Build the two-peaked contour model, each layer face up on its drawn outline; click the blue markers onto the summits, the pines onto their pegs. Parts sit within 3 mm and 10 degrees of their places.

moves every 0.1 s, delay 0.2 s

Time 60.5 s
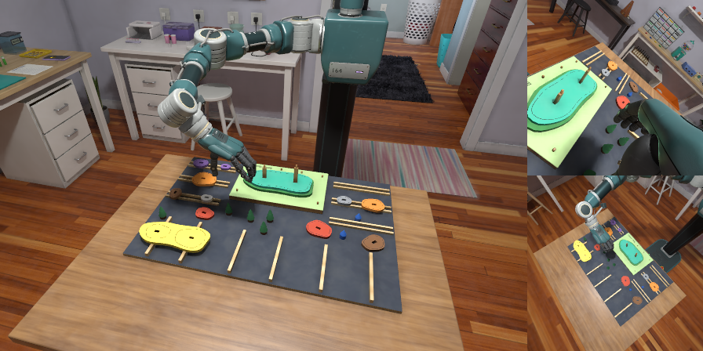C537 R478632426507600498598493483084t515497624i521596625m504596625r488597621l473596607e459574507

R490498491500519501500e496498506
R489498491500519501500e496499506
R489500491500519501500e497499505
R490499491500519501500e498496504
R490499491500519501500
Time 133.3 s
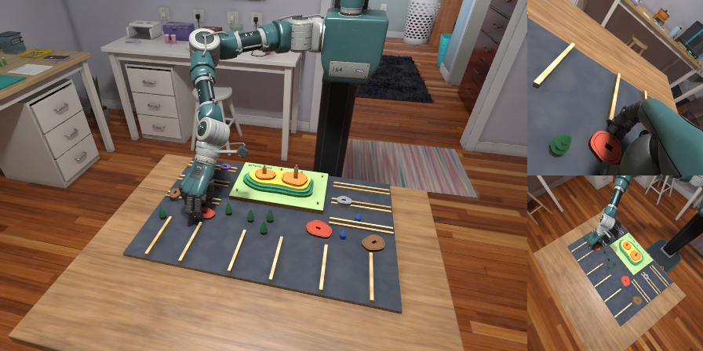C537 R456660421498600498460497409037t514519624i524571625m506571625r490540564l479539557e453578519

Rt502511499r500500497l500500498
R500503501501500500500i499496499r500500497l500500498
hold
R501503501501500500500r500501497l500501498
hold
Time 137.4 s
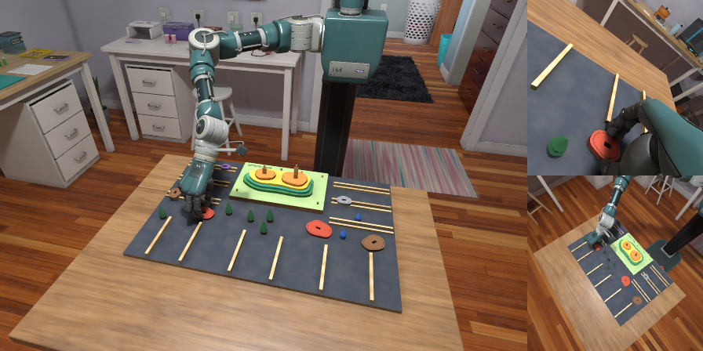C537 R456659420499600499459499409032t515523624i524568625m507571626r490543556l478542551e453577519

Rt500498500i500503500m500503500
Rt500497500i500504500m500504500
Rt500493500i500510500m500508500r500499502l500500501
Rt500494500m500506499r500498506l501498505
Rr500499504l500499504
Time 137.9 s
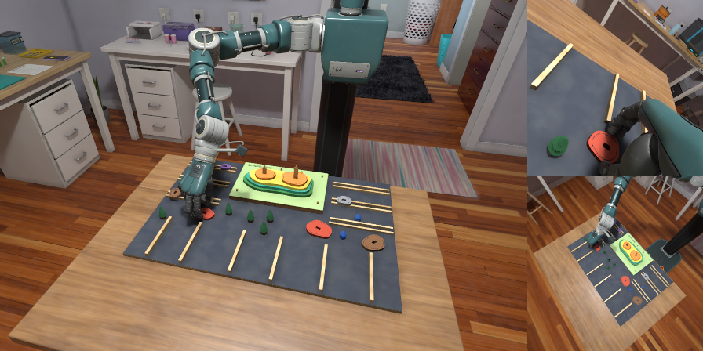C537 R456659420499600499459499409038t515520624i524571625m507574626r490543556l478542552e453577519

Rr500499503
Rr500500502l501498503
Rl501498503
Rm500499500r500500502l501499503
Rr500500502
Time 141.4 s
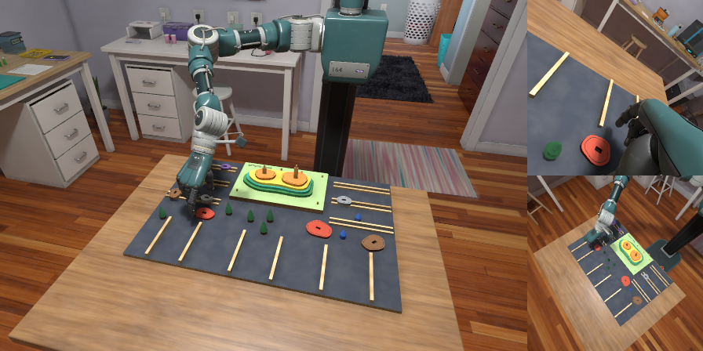C537 R456653420499600499459499409049t515502624i515588623m506544574r490540566l479539559e452575521

R501503501501502500500t501510485i501496492
R501503500t500505491i501498495
R501503500500502500500t499501498i500500499
R501503500t499503499i500497499m500500499r500500499l500500499
R501503501500501500500t500502498i500499499m500500501r500500501l500500501
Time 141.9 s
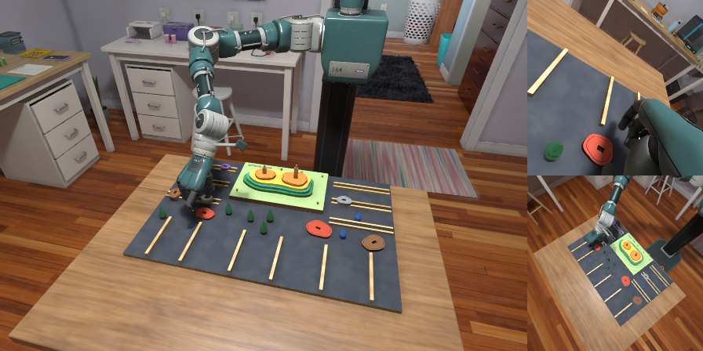C537 R456655420500600500456500410031t516515609i516578608m506544574r490540566l479539559e452576519

R501503501501501500500t500502499i500498499m501500500r500501500l500501500
R501502501t501504498i501496498m500500497r500501498l500501498
R501501500t501499499i500501500m500500501r499500500l501500500
Rm500500501r500499501l500499501
hold
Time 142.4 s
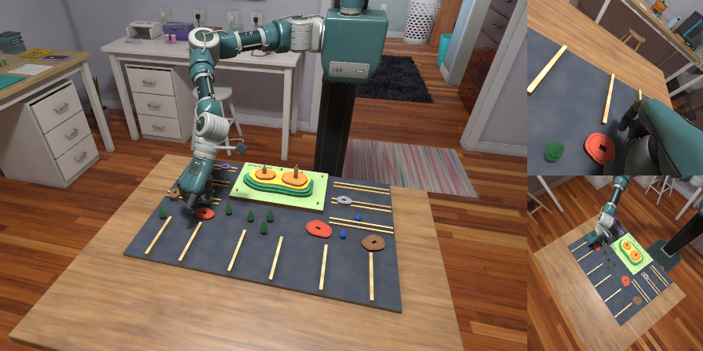C537 R456656420500600501455501411028t515517608i516576607m506544573r490541565l479540559e453577518

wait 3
Rt500498504i500503505m500500504
Rt503491512i501512514m499504521
Rt501482516i505522516m498527543
Rt494476512i506522510m499552545
Rt497481504i506515502m500552527
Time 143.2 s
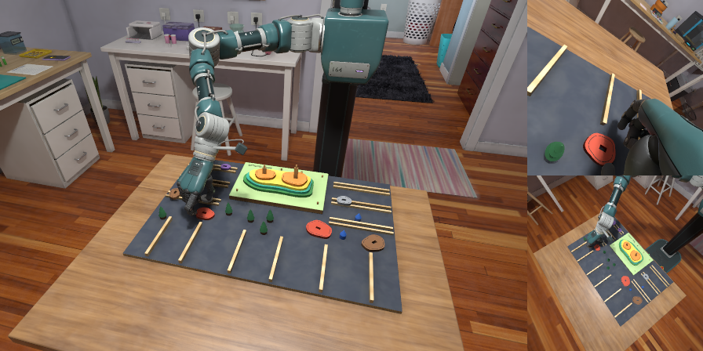C537 R456656420500600501455501411035t517513612i516583615m506543581r490540566l479539560e453577518

Rt500490500i504504500m502534508
Rt502496500i502501500m502516500
Rt500499500m501509500
hold
Rt500504501i500496501m500496500
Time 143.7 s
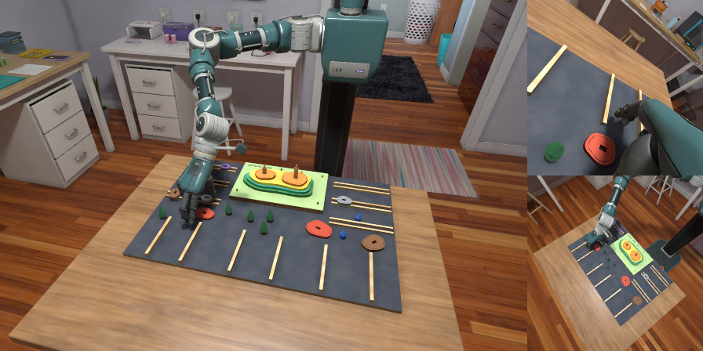C537 R456656420500600501455501411096t516488623i523606624m506601626r490540566l479539560e453577518

R501499501500499500500t500506501i500490501m500490500
R501499501499497500500t500508501i500495501
R502498501499494500500t500506500
R502498501500491500500t500503500i500500499m500500499
R503497500500488500500t500504501i500498500m500498500r500501499l500501499
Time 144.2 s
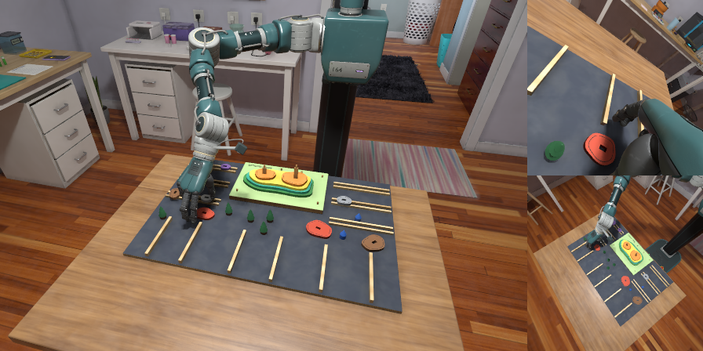C537 R456656420500600500456500410088t515494624i523597626m506597626r490540566l479539560e453577519

R503498500500486500500t500501500i500499500m500499500r500501500l500501500e499496501
R503498500500483500500t500503500
R503497500500482500500t500506500i500498500m500497500r500500499l501500499
R503498501500481500500t499499500m500501500r500499500l500499500
R503498501500481500500m500501500
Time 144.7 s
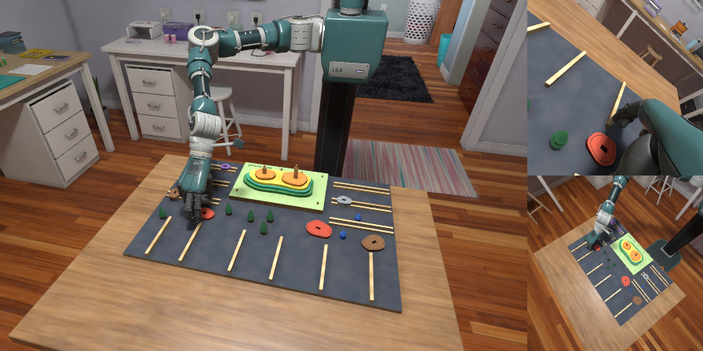C537 R456656420500600501477500403082t516499625i523597626m506595625r490541566l478540559e452576520

R503498501500481501500t500496500r500500501l500500501
R502498500500481501500
R502498500500480500500
R503498500500480500500
R503498501500480500500
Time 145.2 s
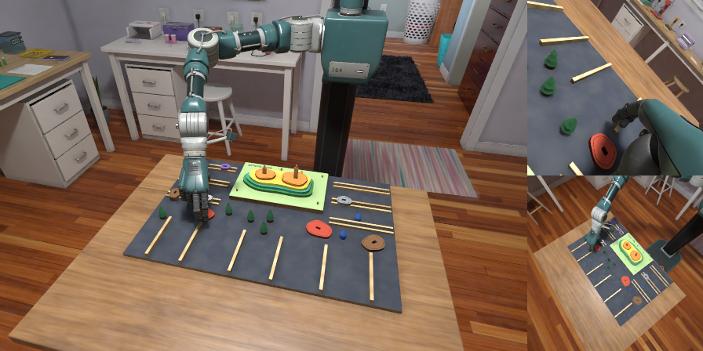C537 R457655420499600501510501401082t515498625i523595626m506595625r490540566l479539560e452578521

R503498501500480500500
R503498501500481500500
R503498500500481500500e507507488
R503498500500481500500e508506486
R503498500499480500500e509507484
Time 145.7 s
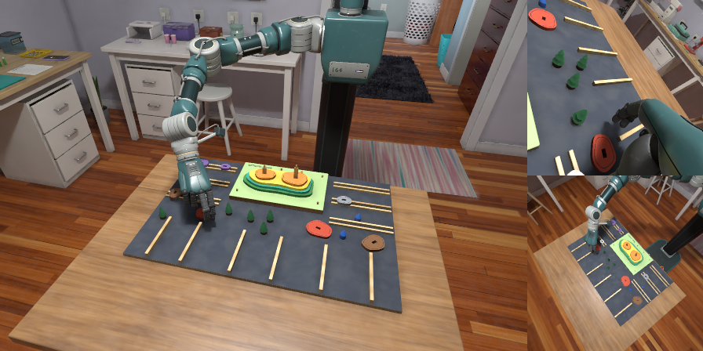C537 R458655419499600501544501410082t515498625i523595626m506595625r490540566l479539560e453584518

R503498501500480500500
R503497500500481500500
R503498500500481500500
R502498501500481501500
R503498501500483501500
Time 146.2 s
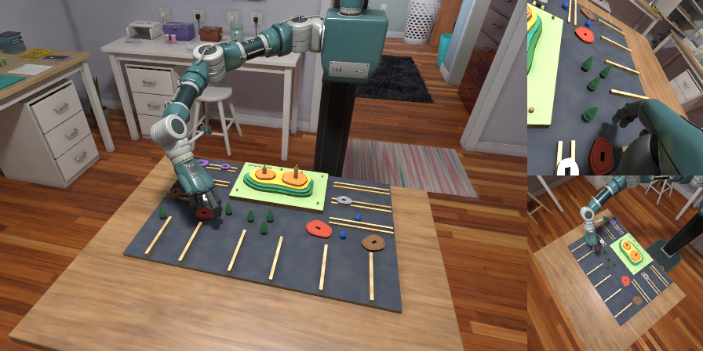C537 R459654419500600500569500428082t515498625i523595626m506595625r490540566l479539560e458587511

R503497500500485500500
R503498501500488500500
R503498501501491500500
R502498501501494501500
R502498501500496501500
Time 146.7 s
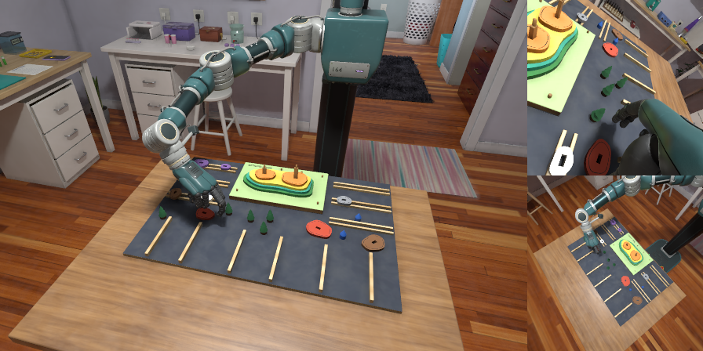C537 R459653418500600499588500452082t515498625i523595626m506595625r490540566l479539560e464589502

hold
hold
hold
hold
hold
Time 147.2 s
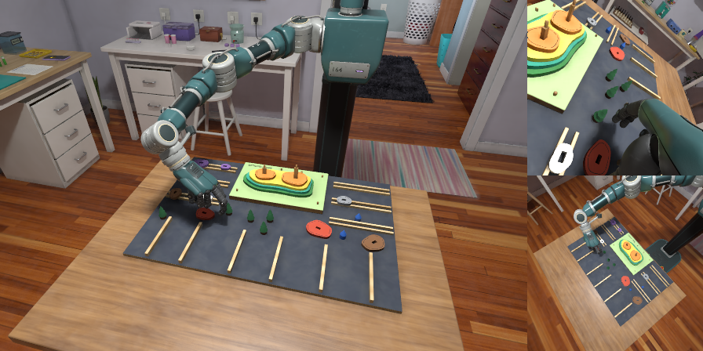C537 R460653418499600500591501459082t515498625i523595626m506595625r490540566l479539560e467589499

hold
hold
R502499502
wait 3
Ri498496500m498496500
hold
Ri499496501m498496500
Ri500496501m499496500
Rm499496500
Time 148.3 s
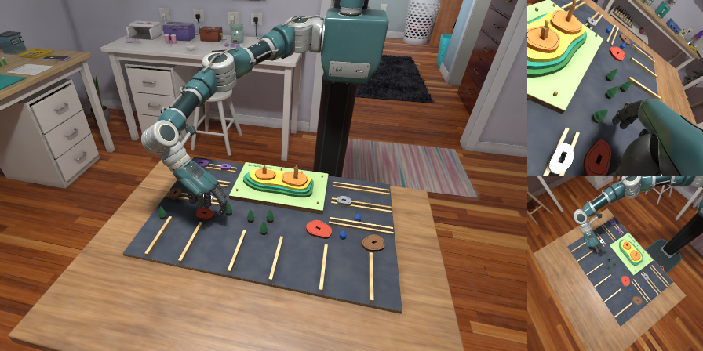C537 R460653419499600500591501459079t515498625i522592626m505593625r490540566l479539560e466589499

Ri500496501m500496500
Ri500496500m500496500
Ri500496500
Ri500496500m500497500
Ri499496500m500497500
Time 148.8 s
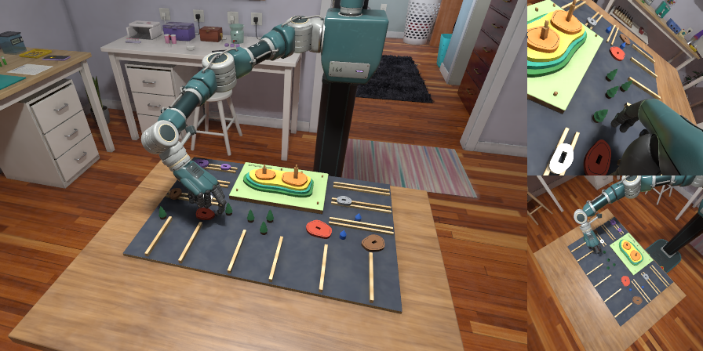C537 R460653419499600500591501459074t515498625i522586627m504587625r490540566l479539560e466589499

Rm500497500
Rm500497500
Ri500498500m500497500
Rm500497500
R502500501m500497500
R502502502m500497500
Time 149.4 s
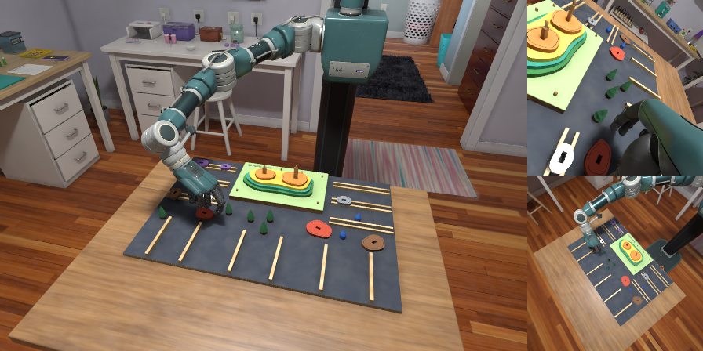C537 R460653419499600500591501459067t515498625i521580627m504581625r490540566l479539560e466589499

R502504502m500497500
R502506502m500497500
R502507501
R502507501m500498500
R502506502m500499500
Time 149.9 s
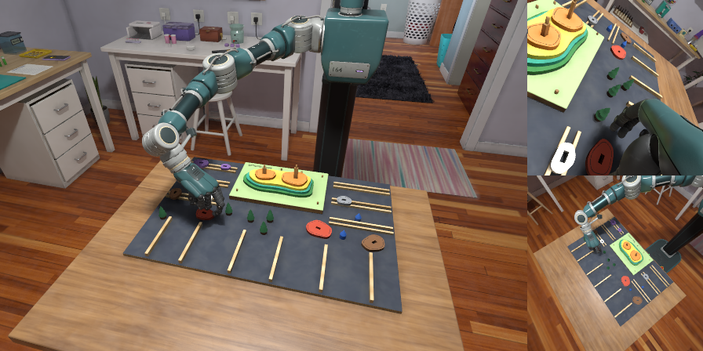C537 R460655419499600500591501459065t515498625i521580627m504576625r490540566l479539560e467590499

R502505502
R501504502
R502503501
hold
hold
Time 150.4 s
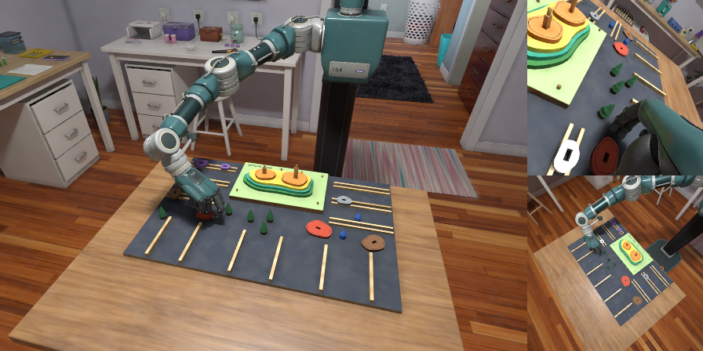C537 R460659419499600500591501459064t515498625i521580627m504575625r490540566l479539560e468592498

R501499502
hold
hold
R502500502499500499500
R502501502499500498500
R501501502
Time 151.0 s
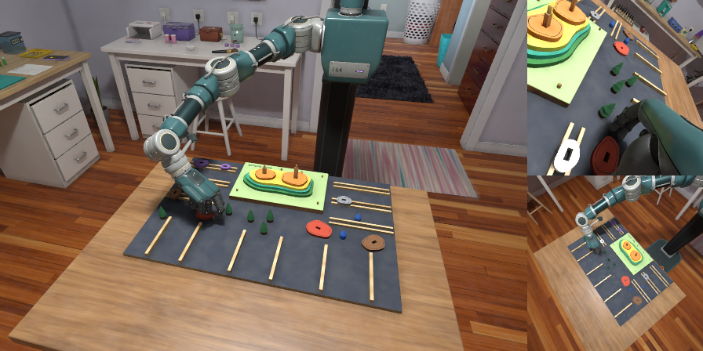C537 R460659419499600500591501459064t515498625i521580627m504575625r490540566l479539560e469592498

hold
R502499502500500500500
hold
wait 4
R502500501
R502501501
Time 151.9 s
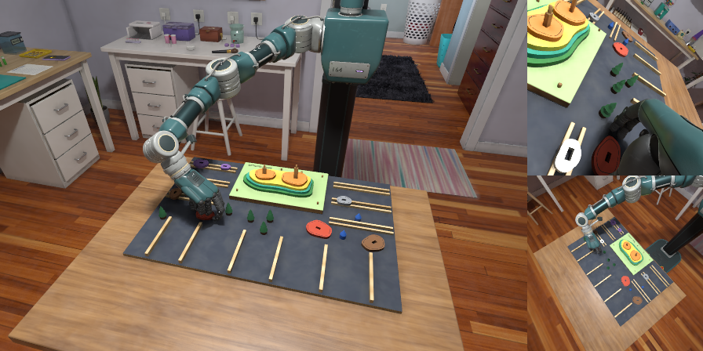C537 R460660419501600499591499459064t515498625i521580627m504575625r490540566l479539560e469593497

R502501502
R502501502
hold
R502501502
hold
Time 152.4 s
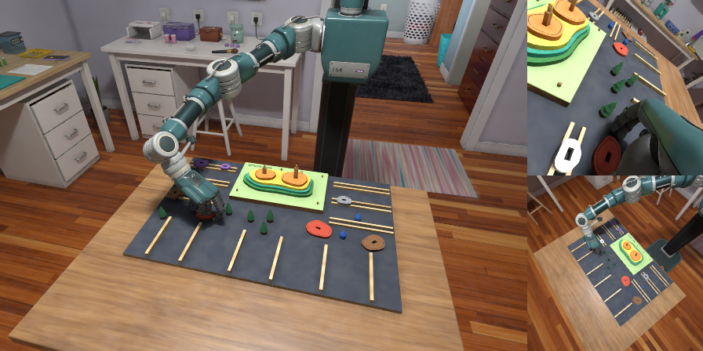C537 R460660418501600499591498459064t515498625i521579627m504575625r490540566l479539560e470593497

hold
Ri500502500m500498501
Rm500496499
hold
Ri500501500m500496499
Rm500496499
hold
Rm500496499
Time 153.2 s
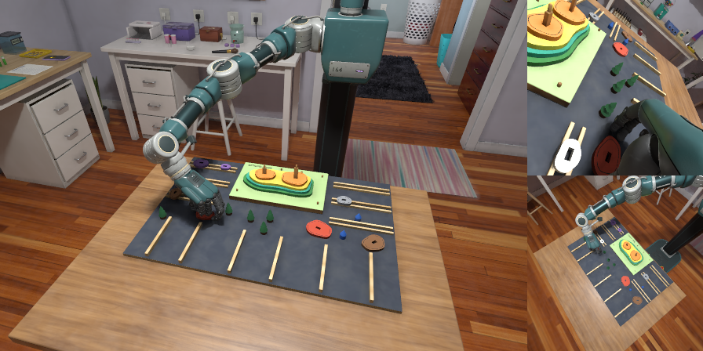C537 R460660418502600499591498459062t515498625i521579627m504571625r490540566l479539560e470593496

Rm500496499
hold
Rm500496499
Rm500496499
Rm500496499
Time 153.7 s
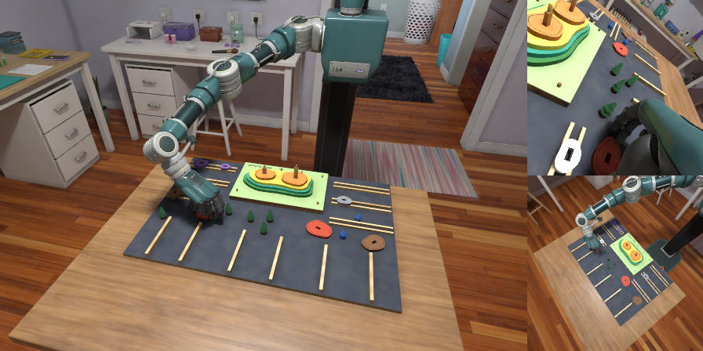C537 R460660418502600499591498459059t515498625i521579627m504565623r490540566l479539560e470593496

Rm500496499
Rm500497499
Rm500497498
Rm500497498
hold
Rm500499500
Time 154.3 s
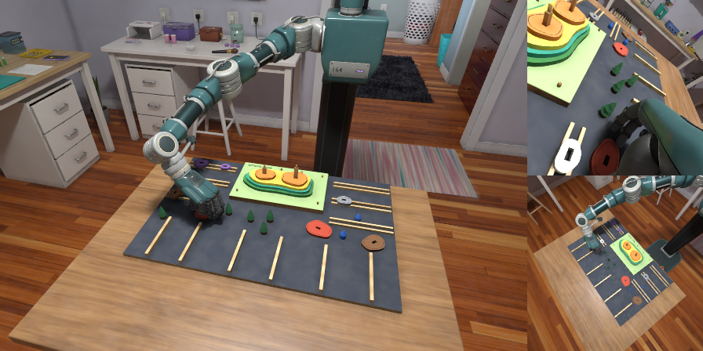C537 R460660418502600499591498459057t515498625i521579627m504560622r490540566l479539560e470593496

Rt500502500i500499500
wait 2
R501500502t500501500
R501499502t500500501i500501500
R501497502t500499500m500501500
R502495503t500498500i500502500m500502500
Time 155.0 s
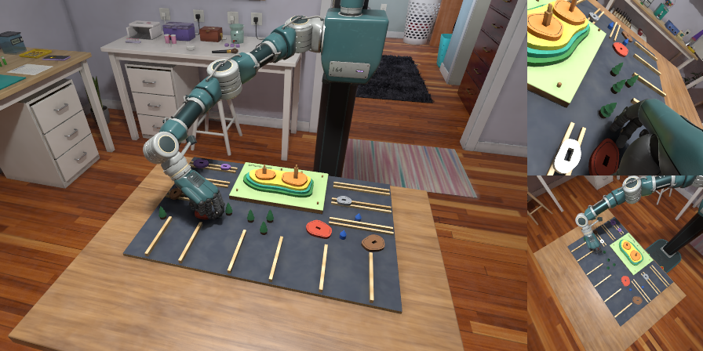C537 R460660418502600499591498459056t516497624i521579627m504559621r490540566l479539560e470593496

R502493503t500498500i500503500m500503500
R502492502t500494499i501510499m500514502
R502492501t500493499i501517499m501526504
R502493502i502516499m501530504
Rt500497499m502525501
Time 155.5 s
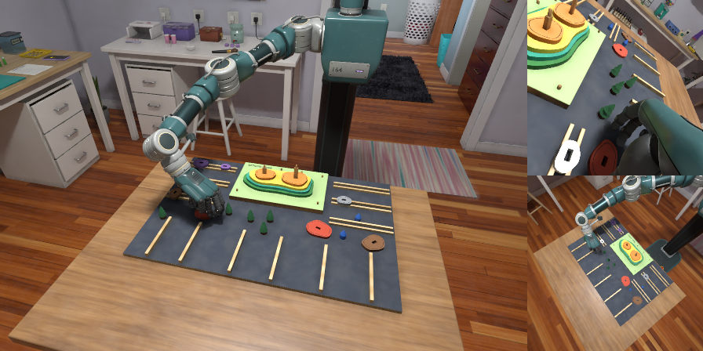C537 R460658419501600499591499459065t515494624i521583627m504564622r490540566l479539560e468592498

Rm502514500
Ri501500500
Rt500501500
hold
Ri499501500m500494499
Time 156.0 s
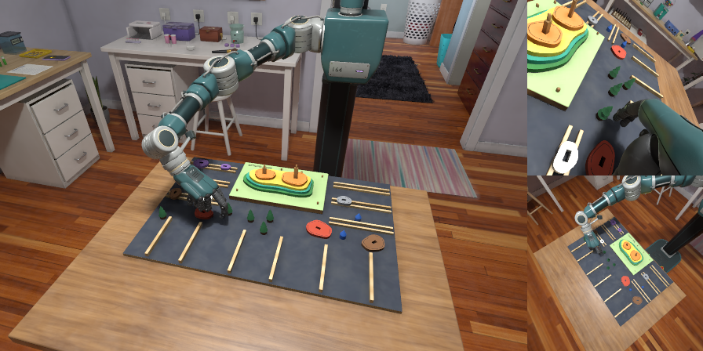C537 R460657419501600499591499459095t515488623i523599626m506598625r490540566l479539560e467591499

Ri496504499m499472492
R502498501t500499500i494506499m499452472
Ri493506498m500456456
Rm502475460
Rt500499500m501493481
Rm500498493
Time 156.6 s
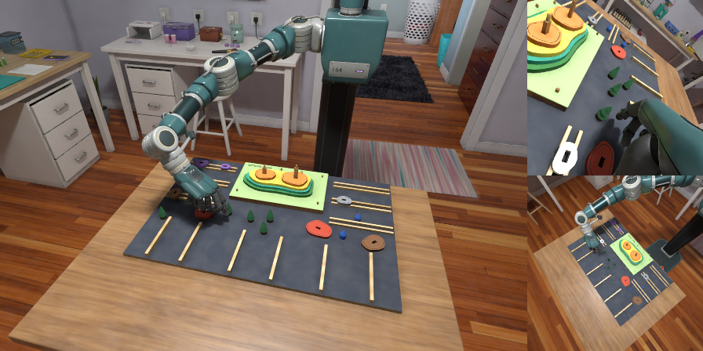C537 R460657419501600499591499459074t515488623i518605624m505551598r490540566l479539560e468591498

Rm500500496
hold
Rm500500498
hold
Rt500502501i500493502
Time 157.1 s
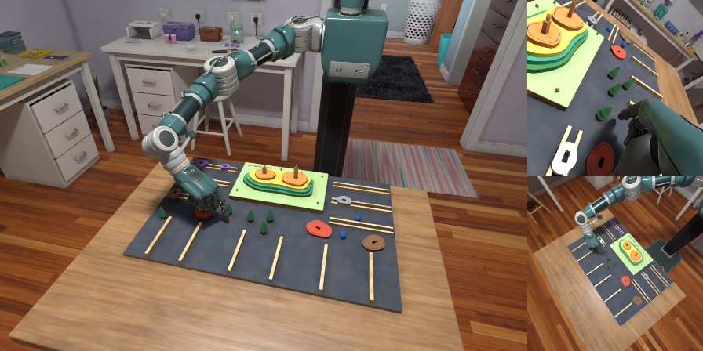C537 R460657419501600499591499459072t515487623i515606624m506544574r490540566l479539560e468591498

R501499502t500507502i500487502
R500499503t500511501i500485501
R499500503500499501500t500513501i500495500
R497500504500498501500t500510500i500496500
R496500504501497501500t499502500i500495500m500500499r500500499l500500499
R495499505501497502500t499500500i500499500m501500500r499500500l500500499
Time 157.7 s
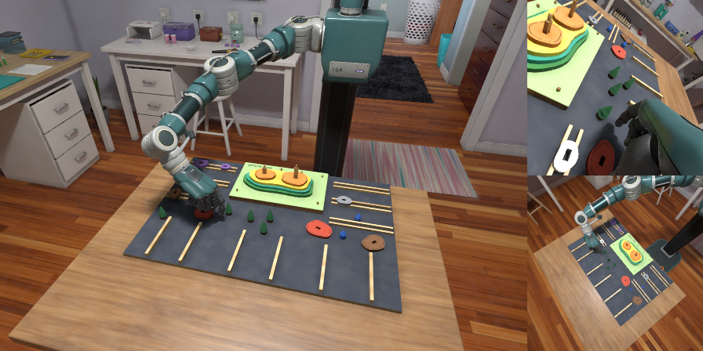C537 R459657419501600499591499460054t516499625i515591625m506544574r490540566l479539560e468591498

R496500505501497503500t500502500i500499500m501500500
R495500506501497503500t500508500i500496500m500500498r500500498l500500499
R496502505t500502500i499500500m499500500r501500500l500500501
R498503505500499501500i500501500
R500505504i500503500r500500501
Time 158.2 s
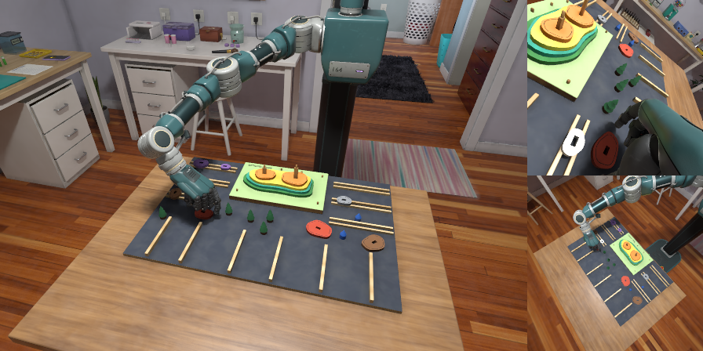C537 R456657421498600501593502465046t515504625i515588625m507544574r490540566l478539559e470591495

R501505504m500500501
R503504502
hold
R503500502
hold
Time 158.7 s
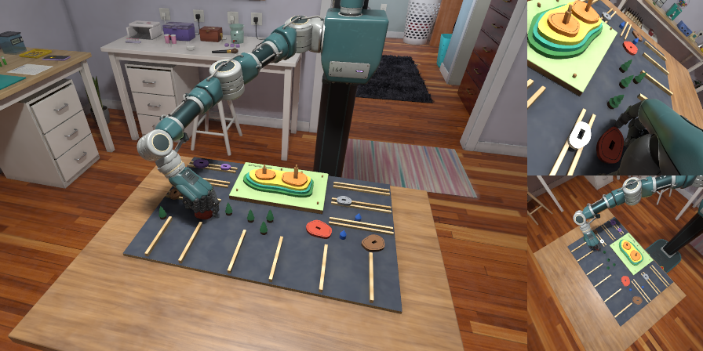C537 R455660421497600501594503465047t515504625i515589625m506543574r490540566l478539560e473593494

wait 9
Ri500501500
hold
hold
R502500502500500500500
R502501503499500499500i500502500
R502501503499500498500
R502501504
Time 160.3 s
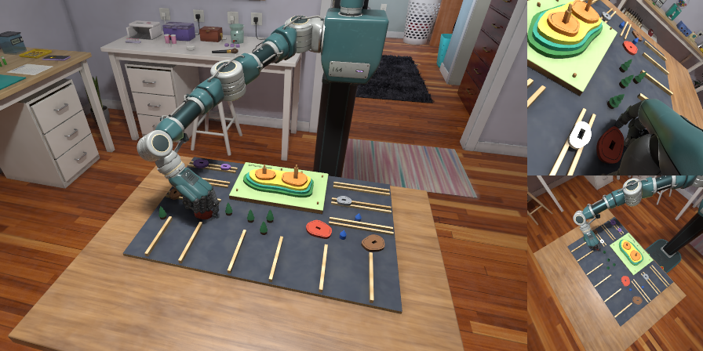C537 R455660421497600500594503465047t515504625i515589625m506543574r490540566l478539560e474593492

R504500503500500499500
Rt500503500i500497500m500500499l501500499
Rt500506500i500494500m500500497r500500497l501500497
hold
Rt501505500m500500497
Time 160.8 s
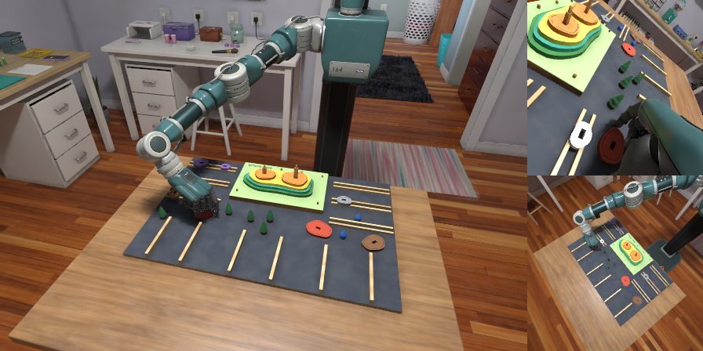C537 R455660421500600499594500465049t515503624i515590626m506543574r490540566l479539560e476594490

Rt501506501
hold
Rt500505500
hold
hold
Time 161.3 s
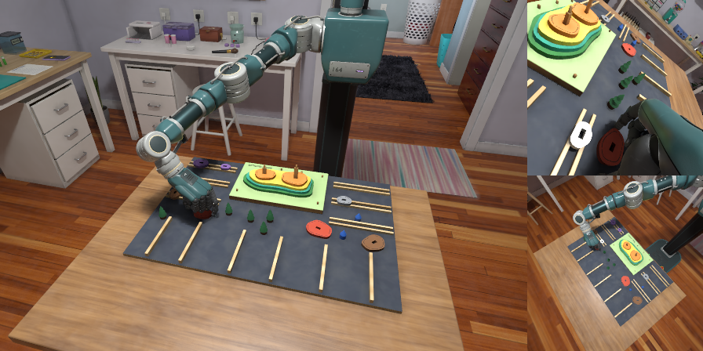C537 R455660421500600500594500465044t515505625i515585625m506544570r490540563l479539557e476594490

hold
Rt501503500
Rt501503501
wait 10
R502500503500500500500
R502500502500500501500
Re498501502
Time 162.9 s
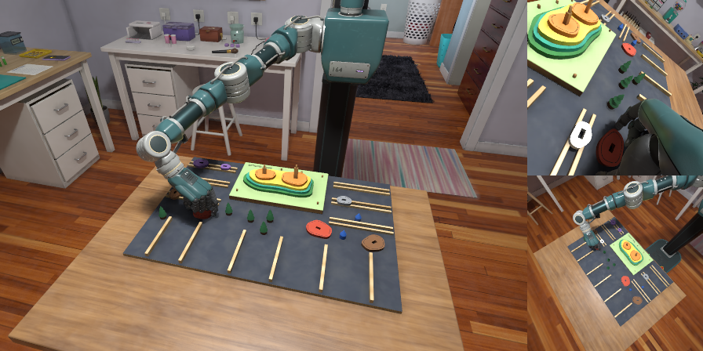C537 R455660421500600500594500465042t515507625i515585625m506544570r490540563l479539557e476594490

R503500503500500501500t500501500i500499500
Rt500501500
R502500503500500501500
hold
hold
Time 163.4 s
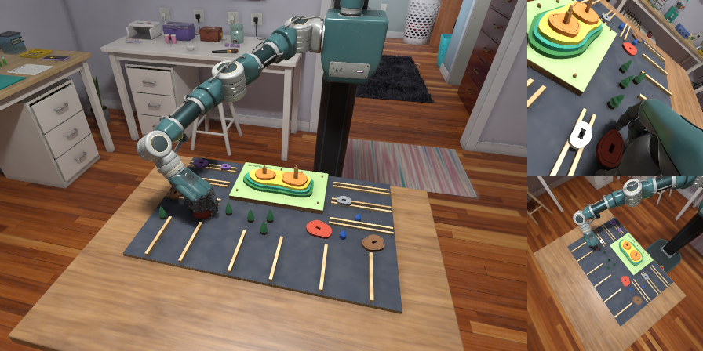C537 R455660421499600500594501466040t515509625i515584625m506544570r490540563l479539557e474593492

Rt500500499
Rt500506500
Rt499506500
Rt499506500
Rt500506500
Rt500506500
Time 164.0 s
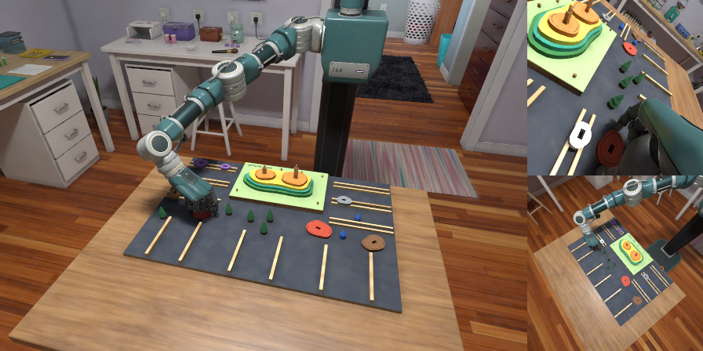C537 R455660421499600500594501466034t515514625i515584625m506544570r490540563l479539557e474593492

Rt500506500
Rt500506500
hold
Rt500506500
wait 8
R503500502
R503499502
R503498502
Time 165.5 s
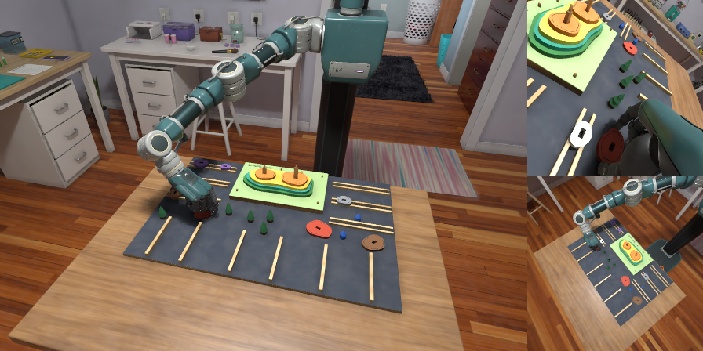C537 R454660421498600500594502466031t515519626i515585625m506544570r490540563l479539557e474593492

R503497502
R502495503
R502493503i500497500
R502492503
R503493502
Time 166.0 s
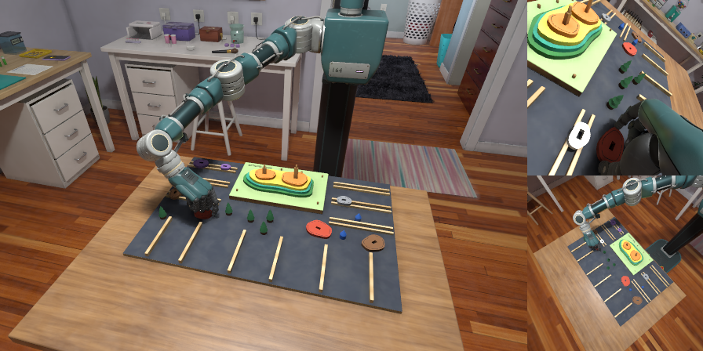C537 R455659421498600500594502466030t515520626i515586625m506544570r490540563l479539557e473593493

R502494502t500504500
R502495502
R502496503
R503497503
hold
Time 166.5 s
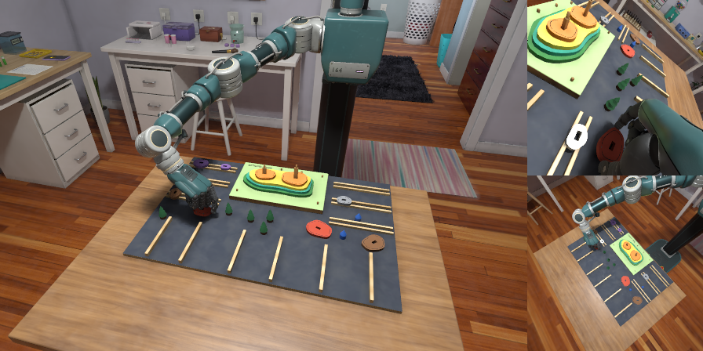C537 R455657421498600500594502466030t515520626i515586625m506544570r490540563l479539557e471591495

R502498502
hold
hold
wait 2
R503499503
hold
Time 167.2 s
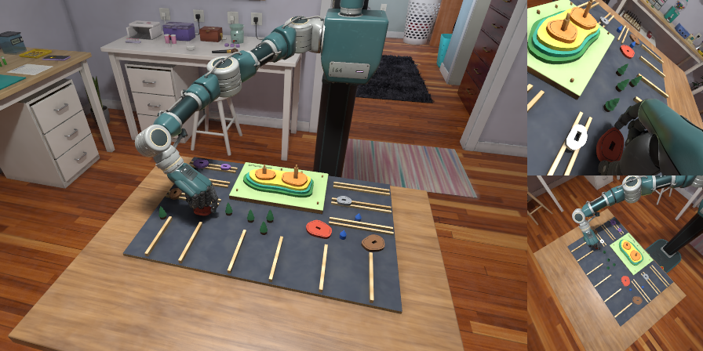C537 R455656421498600500594502466029t515521626i515586625m506544570r490540563l479539557e470591495

hold
hold
R503498502
R503496503
R502493503
R502491503
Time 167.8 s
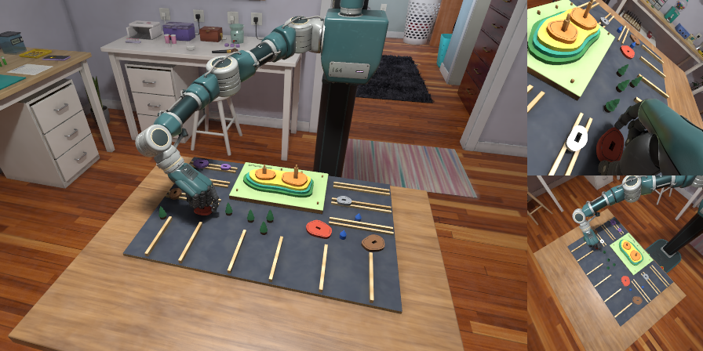C537 R455656421498600500594502466029t515521626i515586625m506544570r490540563l479539557e470591496

R503488502
R503485502
R503482502
R504480503500499500500
R504477504
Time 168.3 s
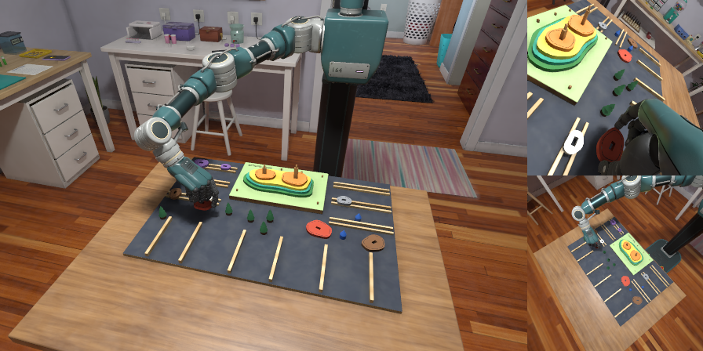C537 R455651422498600500594502466029t515521626i515586625m506544570r490540563l479539557e467589499

R505474504500498500500
R508473507500497500500
R513475510501497500500
R517480514501497501500
R522487517500496500500
